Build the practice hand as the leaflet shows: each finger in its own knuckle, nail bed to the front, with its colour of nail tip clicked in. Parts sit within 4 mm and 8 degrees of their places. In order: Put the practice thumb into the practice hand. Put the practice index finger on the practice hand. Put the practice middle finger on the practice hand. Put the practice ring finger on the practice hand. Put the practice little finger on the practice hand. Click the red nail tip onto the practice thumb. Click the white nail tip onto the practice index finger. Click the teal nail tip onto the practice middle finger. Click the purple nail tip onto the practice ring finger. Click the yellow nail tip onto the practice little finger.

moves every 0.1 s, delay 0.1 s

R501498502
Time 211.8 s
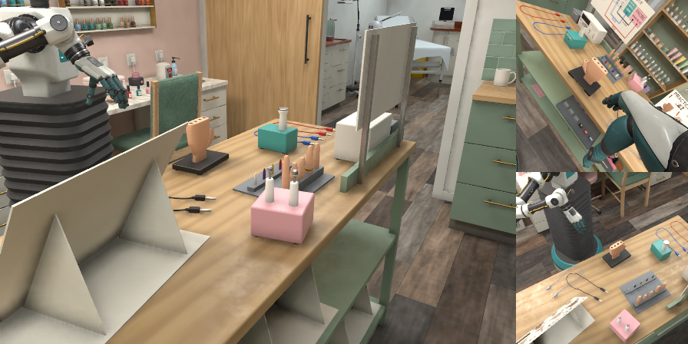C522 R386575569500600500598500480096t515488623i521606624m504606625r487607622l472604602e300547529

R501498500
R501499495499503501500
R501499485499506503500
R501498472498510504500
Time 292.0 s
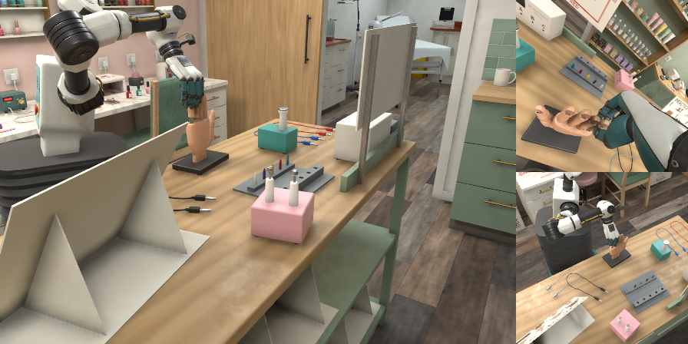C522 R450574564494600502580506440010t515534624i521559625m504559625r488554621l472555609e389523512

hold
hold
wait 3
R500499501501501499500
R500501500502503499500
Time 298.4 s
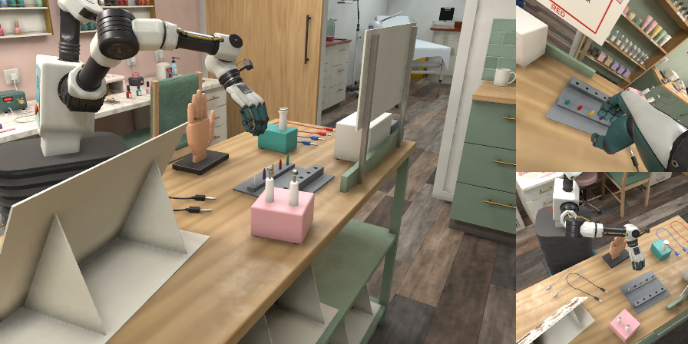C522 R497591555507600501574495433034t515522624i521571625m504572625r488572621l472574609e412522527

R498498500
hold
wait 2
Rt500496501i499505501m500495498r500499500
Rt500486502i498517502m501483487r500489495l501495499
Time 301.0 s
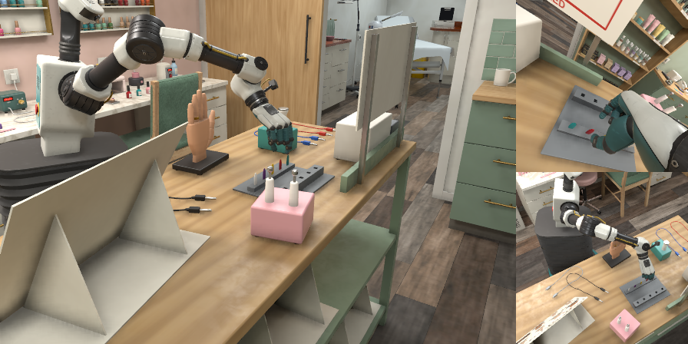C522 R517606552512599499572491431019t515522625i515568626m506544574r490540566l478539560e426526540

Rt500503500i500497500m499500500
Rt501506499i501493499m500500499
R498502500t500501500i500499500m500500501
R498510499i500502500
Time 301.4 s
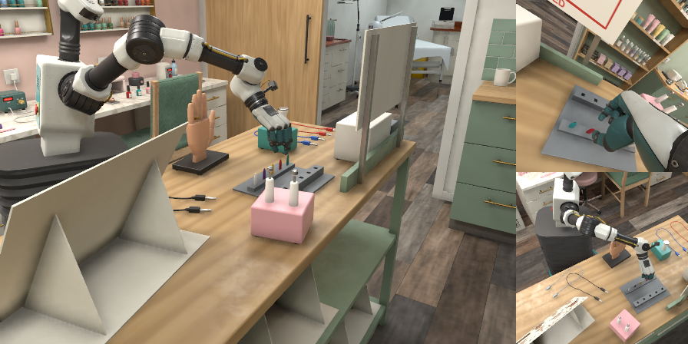C522 R517606552512599500572491431010t515528624i515563625m506544574r490540566l479539559e426526540

R497516498
R498517499
R498512500
R498505500
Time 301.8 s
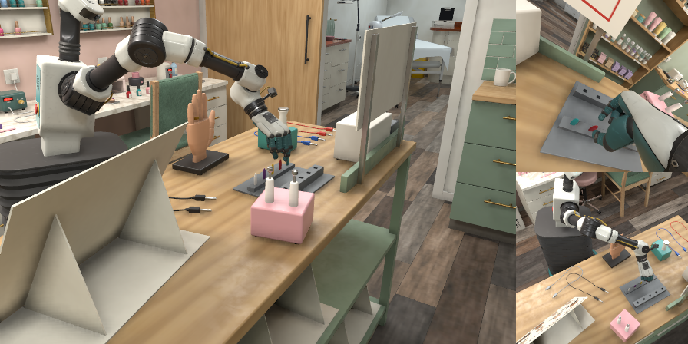C522 R516612551512599500572491431011t515528624i516565625m506544575r490540566l479540559e427529540

hold
hold
hold
R499498501t500504500i500496500
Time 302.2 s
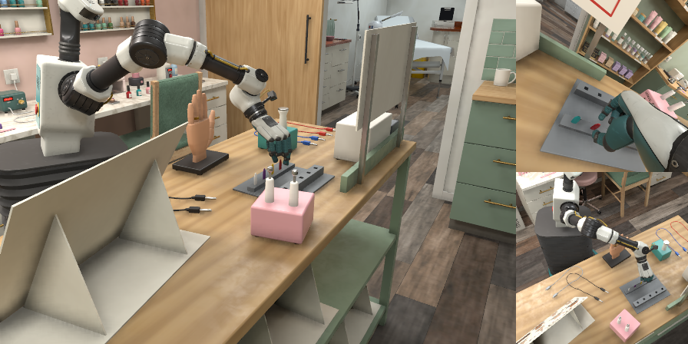C522 R516614551512599500572491431011t515528624i516565625m506544575r490540566l479540559e428529540

hold
Rt500504500i500496500
Rt500504500i500495500
Ri500495500
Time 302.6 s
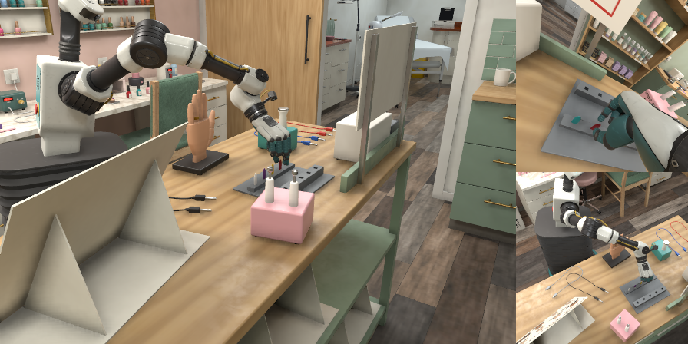C522 R516614551512599500572491431005t515532624i516561625m506544575r490540566l479540559e428529540

Rt500504500i501495500
Rt500504500i501495500
Rt500504500i501495500
Rt499504500i500495500
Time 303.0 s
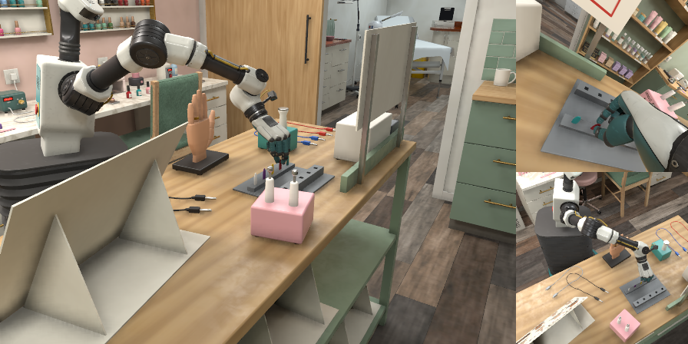C522 R516614551512599500572491431000t515537624i517555626m506544575r490540566l479540559e428529540

Rt500502500i500497500
Rt500507498i501492497m500500499
Rt502515494i503484493m500500497r500500497l500500498
Rt503523490i504479489
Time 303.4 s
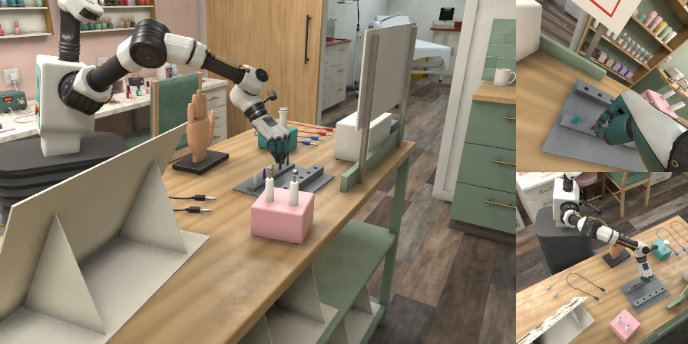C522 R516613551512599500572491431000t515537625i517551625m506544574r490540566l479540559e428529540

Ri504482490m500500497r500500497l500500497
Rt503528489i504479490m500500497r500500497
Rt503526490i504477489m500500497r500500497l501500498
R498497500t504524491m500500497r500500497l501501498
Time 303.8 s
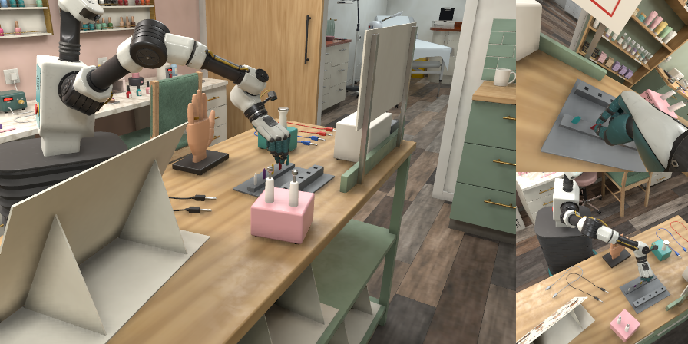C522 R516614551512599500572491431000t514540624i516552626m506544570r490540562l479540556e428529540

R498494500i505474488m500500497r500500497l500501498
R498489501
R498482501499500500500m500500497r500501498l500500498
R496476500
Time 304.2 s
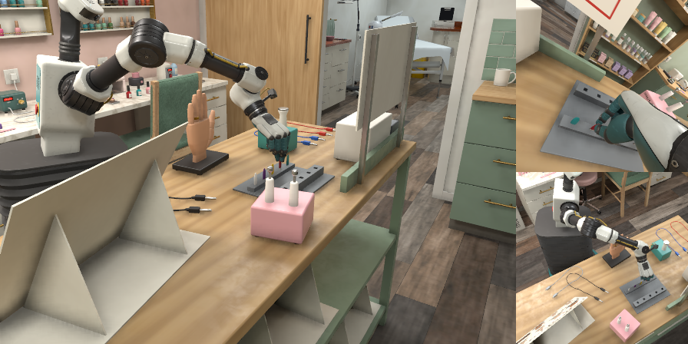C522 R516611551512599500572491431000t514539625i517552626m506544567r491540559l479541554e427529540

R489470499498500501500m500500497l500501498
R481466499497499503500m500501498r499501499
R471463498495499504500
R463463497493499505500
